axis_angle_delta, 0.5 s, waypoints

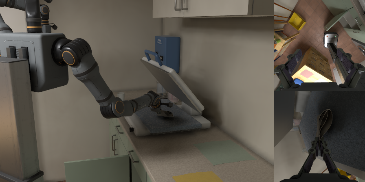R 692 -303 136, 79 18 -59, -58 -13 -81, 3. L 402 337 519, 0 0 -100, 0 -100 0, 106. Camera -775 -1001 685, 84 49 -25, 50 -86 -1

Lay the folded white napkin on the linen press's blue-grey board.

right position: -3.9 -0.9 -2.5; rotation: 0.22 -0.97 -0.01 5.2; gripper: 0.0
left position: 0.0 0.1 0.0
